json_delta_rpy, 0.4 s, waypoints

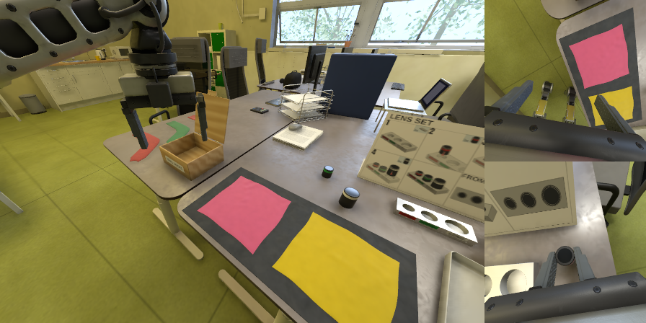R 166 -856 40, 38 -45 -81, -76 -65 0, 31. L 466 22 337, 0 0 -100, 0 -100 0, 110. Base. Camera 124 -25 499, 78 -23 -58, -28 -96 0

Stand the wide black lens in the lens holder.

{"right": {"position": {"x": 21.9, "y": 22.0, "z": 41.4}, "grip": 0.20}, "left": {"position": {"x": -0.1, "y": 0.3, "z": 0.1}}, "base": {"forward": -0.2, "left": -0.1, "turn_left": 0.0}}
